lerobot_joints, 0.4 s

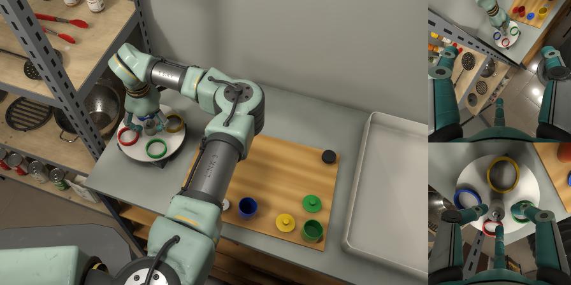R joints 84 28 -94 88 -127 99 33, 553 -137 945, 4 0 -100, -100 5 -4, 46, tips 0 -31 146, 26 16 146, -27 16 146. L joints 89 49 -37 140 -117 114 -89, 374 137 1262, 46 -51 -73, -80 -60 -8, 142, tips 0 82 147, 71 -41 147, -71 -41 147. Torso joints 429. Base. Camera -30 -308 1784, 52 0 -86, -5 -100 -3
{"right_j1.pos": 84.3, "right_j2.pos": 28.0, "right_j3.pos": -93.7, "right_j4.pos": 87.6, "right_j5.pos": -127.3, "right_j6.pos": 98.8, "right_j7.pos": 33.1, "right_grip.pos": 32, "right_thumb_x.pos": 0.0, "right_thumb_y.pos": -31.2, "right_thumb_z.pos": 146.2, "right_index_x.pos": 26.4, "right_index_y.pos": 15.6, "right_index_z.pos": 146.2, "right_middle_x.pos": -27.3, "right_middle_y.pos": 15.6, "right_middle_z.pos": 146.3, "left_j1.pos": 89.4, "left_j2.pos": 48.8, "left_j3.pos": -36.7, "left_j4.pos": 140.2, "left_j5.pos": -117.3, "left_j6.pos": 114.1, "left_j7.pos": -89.0, "left_grip.pos": 100, "left_thumb_x.pos": 0.0, "left_thumb_y.pos": 82.0, "left_thumb_z.pos": 146.6, "left_index_x.pos": 71.1, "left_index_y.pos": -41.0, "left_index_z.pos": 146.5, "left_middle_x.pos": -71.1, "left_middle_y.pos": -41.1, "left_middle_z.pos": 146.5, "t1.pos": 429.5, "forward.pos": 0.0, "left.pos": 0.0, "turn_left.pos": 0.0}

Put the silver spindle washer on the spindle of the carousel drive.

{"right_j1.pos": 85.2, "right_j2.pos": 47.3, "right_j3.pos": -98.3, "right_j4.pos": 126.1, "right_j5.pos": -151.0, "right_j6.pos": 93.2, "right_j7.pos": 45.9, "right_grip.pos": 34, "right_thumb_x.pos": 0.0, "right_thumb_y.pos": -32.0, "right_thumb_z.pos": 146.3, "right_index_x.pos": 28.6, "right_index_y.pos": 16.3, "right_index_z.pos": 146.1, "right_middle_x.pos": -28.5, "right_middle_y.pos": 16.2, "right_middle_z.pos": 146.4, "left_j1.pos": 89.3, "left_j2.pos": 48.8, "left_j3.pos": -36.7, "left_j4.pos": 140.1, "left_j5.pos": -117.3, "left_j6.pos": 114.0, "left_j7.pos": -89.0, "left_grip.pos": 100, "left_thumb_x.pos": 0.0, "left_thumb_y.pos": 82.0, "left_thumb_z.pos": 146.6, "left_index_x.pos": 71.1, "left_index_y.pos": -41.0, "left_index_z.pos": 146.5, "left_middle_x.pos": -71.1, "left_middle_y.pos": -41.1, "left_middle_z.pos": 146.5, "t1.pos": 429.5, "forward.pos": 0.1, "left.pos": 0.1, "turn_left.pos": 0.0}
